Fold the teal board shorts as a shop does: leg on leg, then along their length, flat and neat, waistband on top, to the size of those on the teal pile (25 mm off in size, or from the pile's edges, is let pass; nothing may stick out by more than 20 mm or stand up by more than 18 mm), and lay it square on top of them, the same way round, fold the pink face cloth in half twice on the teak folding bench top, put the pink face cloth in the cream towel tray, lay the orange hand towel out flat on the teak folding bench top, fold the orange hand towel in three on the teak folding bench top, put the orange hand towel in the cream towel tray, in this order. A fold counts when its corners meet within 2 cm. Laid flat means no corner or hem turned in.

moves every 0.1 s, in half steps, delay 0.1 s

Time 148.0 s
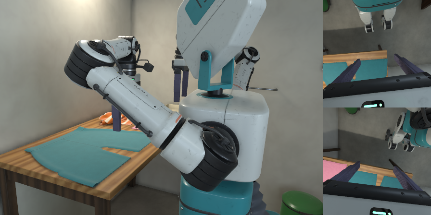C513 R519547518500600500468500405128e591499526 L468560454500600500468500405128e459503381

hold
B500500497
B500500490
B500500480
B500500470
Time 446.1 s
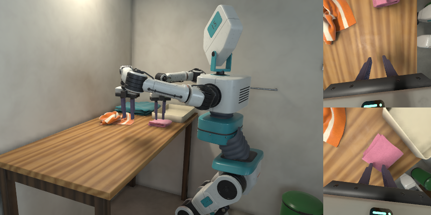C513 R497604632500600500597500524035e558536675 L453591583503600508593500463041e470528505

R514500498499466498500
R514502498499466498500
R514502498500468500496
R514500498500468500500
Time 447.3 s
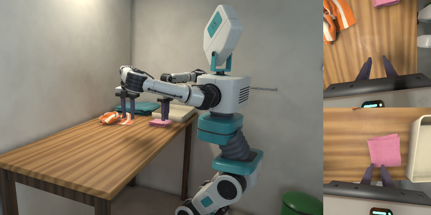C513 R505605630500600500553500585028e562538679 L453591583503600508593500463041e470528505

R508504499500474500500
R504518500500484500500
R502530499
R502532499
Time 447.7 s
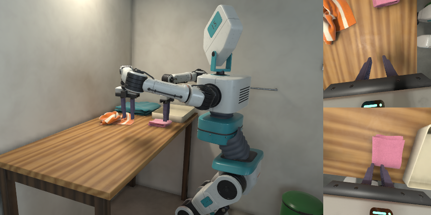C513 R507607630500600500537500593024e563537679 L453591583503600508593500463041e470528505

R500530500
R498526501
R500520500
R500514500
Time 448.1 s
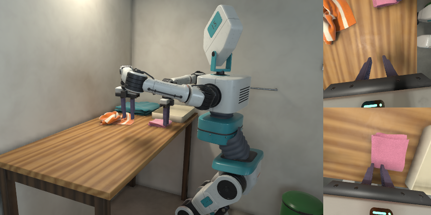C513 R507613630500600500537500593024e563541680 L453591583503600508593500463041e470528505

R502516499
hold
R503514501
hold
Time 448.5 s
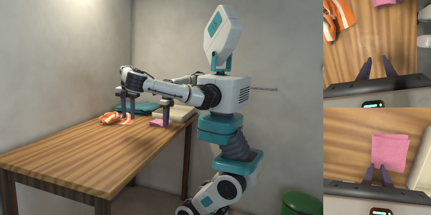C513 R507614629499600500537500593024e563541680 L453591583503600508593500463041e470528505

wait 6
R503510501
R503498501
R503484501
R503468501
R502458505500500500495
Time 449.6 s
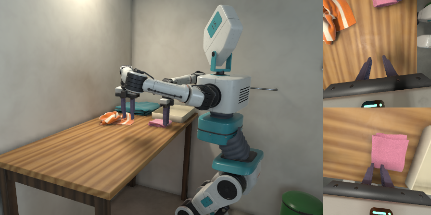C513 R507612630500600500537500593024e563540680 L453591583503600508593500463041e470528505

R504466524500500500496
R508482549500500500494
R511496561
R514506557
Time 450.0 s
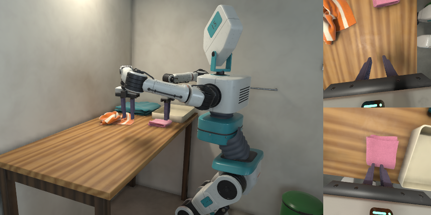C513 R509605637500600500537500593020e567537682 L453591583503600508593500463041e470528505

R510518533
R504526509
R504528498
R509528496
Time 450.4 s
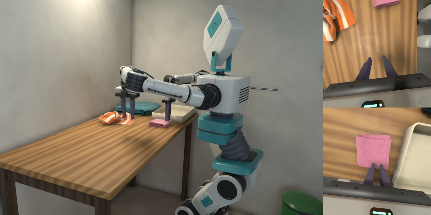C513 R510609643500600500537500593018e572539686 L453591583503600508593500463041e470528505

R510524498
R508520499
R505516498
R504514498
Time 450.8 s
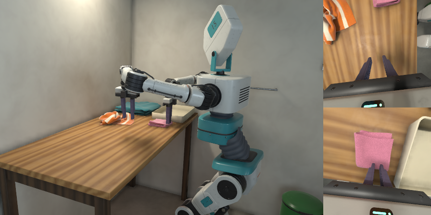C513 R512614642499600500537500593018e573542687 L453591583503600508593500463041e470528505

hold
hold
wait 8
R504496498
R504482498
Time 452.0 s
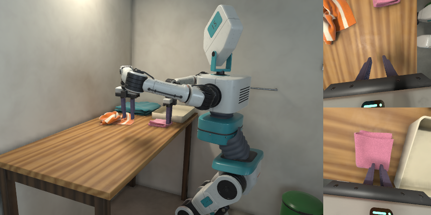C513 R512614642499600500537500593018e573542687 L453591583503600508593500463041e470528505

R502468499
R497456499499500498512
R474454496
R456458493
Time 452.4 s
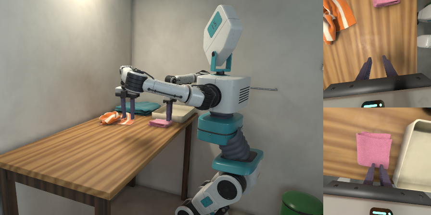C513 R512609642500600500537500593018e573539686 L453591583503600508593500463041e470528505

R467476495
R488492498
hold
hold
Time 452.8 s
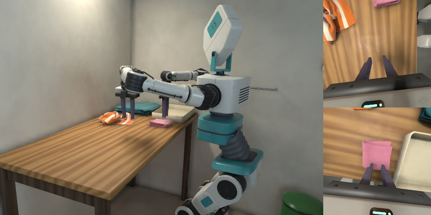C513 R506602641501600500537500593030e568537683 L452591583503600508593500463041e470528505

hold
hold
R499500503500504500500 L503500503502500499503
R501498506500508500497 L505500507502500499507
R500498511500512500500 L509502511504500500500
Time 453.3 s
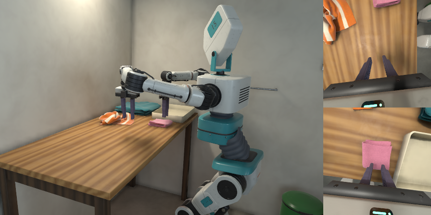C513 R506602641500600500538500592030e568536683 L453591583504600508593500463041e470528505

R501496513501516502500 L514502518506500499514e502494499
R501496517501524502500 L519502522509500496500
R500496520500528500500 L521502528511502495508
R499496522499530498495 L522504530511500495500
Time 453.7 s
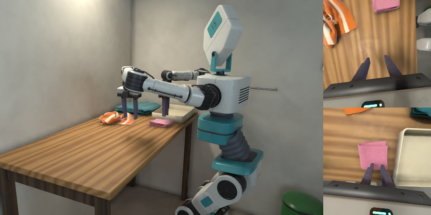C513 R506601644500600500547500588027e570536684 L455591586504599512593500463055e470528505

R499494522502532499492 L524502531511500495508
R498494520502532499500 L527504532511500495500
R497496519500530500497 L527504532511500495507
R496498517500530500500e508490503 L525504533511500495500
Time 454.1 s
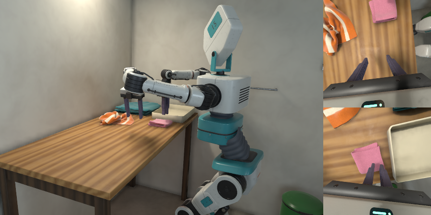C513 R506600649500600501569499572019e571535685 L461592594508597521593500463071e470529506

R496498515501532502500 L526504534512500497507
R496498515501532502500 L526504534512500497500
R496500515500530500497 L526504534513500494508
R493500514500530500500 L529504536513502494500
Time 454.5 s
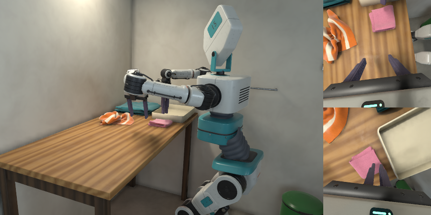C513 R505599653500600501585500553016e572534685 L467593601511595529593501463085e469531507

R492500512500532500500 L528506534513500494507
R490500513500532500500 L528506534513500494500
R490500513500530500497 L528506534513500494507
R490500513500530500500 L529506536513500494500e499502507
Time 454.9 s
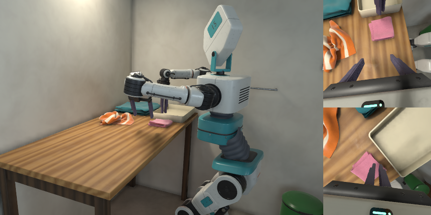C513 R503599656500600500595500531013e572534685 L473594609515591538593500463100e469534508

R492500512500530500500 L528504538514500496507e498506505
R491500510500532500500 L529506537514500496500e497512508
R491500510500532500500 L529508537513500494507
R491502510500530500500 L528508540513500494500
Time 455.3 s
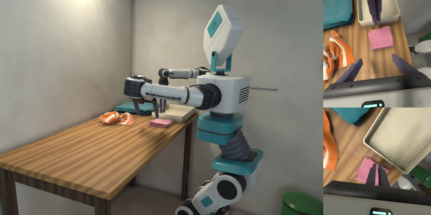C513 R501599658500600500600500507010e571534685 L480595617518586547593501463114e468535510

R492502508500530500503 L529510542513500494507
R493500505502530499500 L529510542513500494500
R495500502502530499500 L528510544513500494500
R496500502500524500500 L528512549514500496500
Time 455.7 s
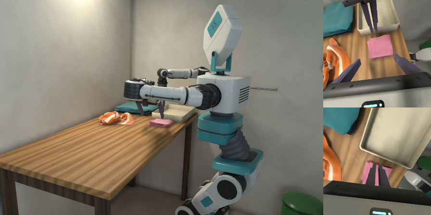C513 R499599660501600500599499483010e570534684 L486597626522581555593500463128e467539514

R497502499500516500495 L529516553512500497500
R497502497500512500500 L529518553511500495500
R497504497501510502500 L528520553509500496500e501514541
R498504496500510500500 L525518548509500496500e502512539
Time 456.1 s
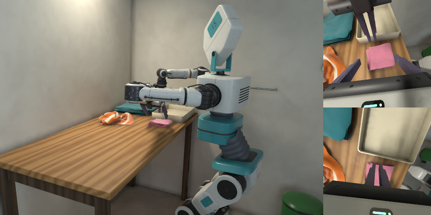C513 R499600660501600501595499470013e569533683 L492600636524576561593501463128e467543522

R499504498500508500500 L521516539507500497500
R498502496500506500500 L511512526
R499502498 L507508516504500500500
L504502509
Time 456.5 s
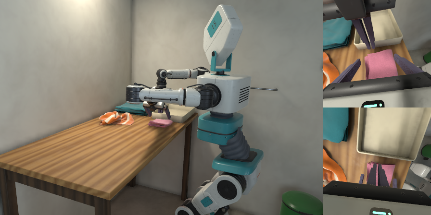C513 R498600659501600501593500463006e569534683 L497604646526572565593500462128e467546529

hold
hold
hold
L499516503499498498500
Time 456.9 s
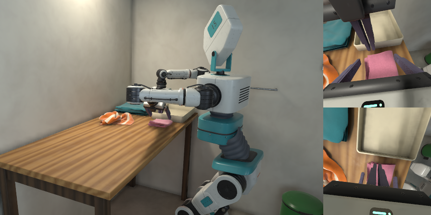C513 R498601659501600501593500463006e569534683 L498604648526570566593501462128e467546530

L500532504
L500534504
L502526504
L501520502
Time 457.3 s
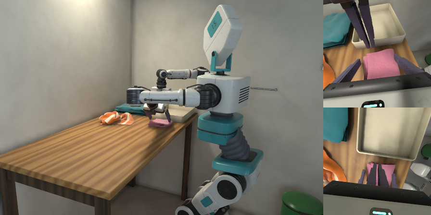C513 R498601659501600501593500463006e569534683 L498610649526570566593500463128e468549531

L500518500
hold
L500506500498502501496
L502506499
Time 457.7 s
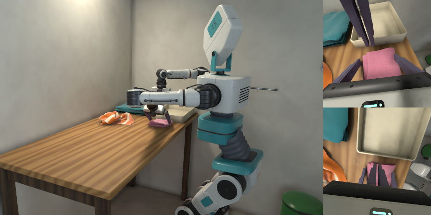C513 R498601659501600501593500463006e569534683 L498613649526570566593500463128e468551531

L504504498498502501492
L505504498
L505504498501502502488
L504504498501502502500
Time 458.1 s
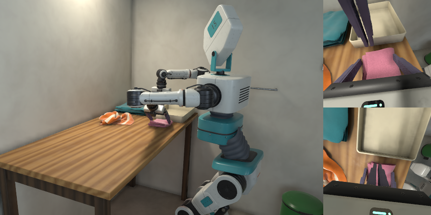C513 R498601659501600501593500463006e569534683 L499613649528571565592499462116e468551532

L504504498499502503495
L506504499499504503500
L506504499500504500497
hold
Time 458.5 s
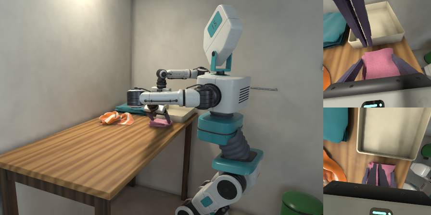C513 R498601659501600501593500463006e569534683 L500613649529570565592500460108e468551532

L504504498499502503500
hold
hold
hold
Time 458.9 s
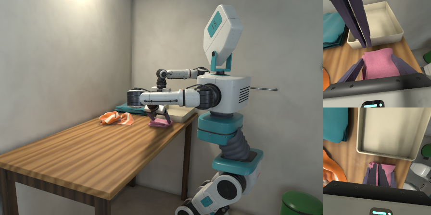C513 R498601659501600501593500463006e569534683 L500613649529571565591500460108e468551532

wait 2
R499504498
R498508496
R497514497498500501500
R496520495
R496526495
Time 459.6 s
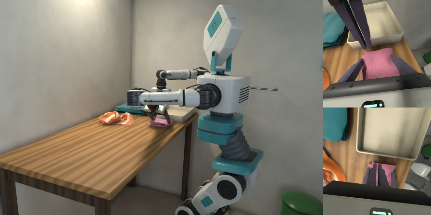C513 R498602659500600500593500463006e568535683 L500613649529571565591500460108e468551532

R495530493
R498532495501502502500
R498532496
R499528498
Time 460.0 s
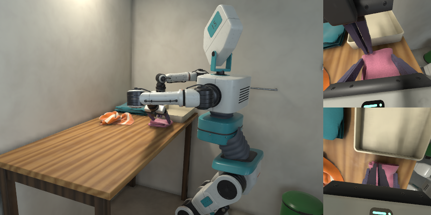C513 R497609657500600500593500462006e568538683 L500613649529571565591500460108e468551532

R499524498
R499516498
R499510498
hold
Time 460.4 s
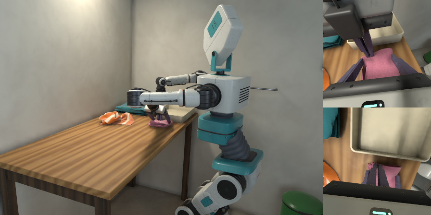C513 R497613657500600500592500462006e567540683 L500613649529571565591500460108e468551532

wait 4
R500504500
hold
R502502499498500501507
R505502498
R507504497499500498514
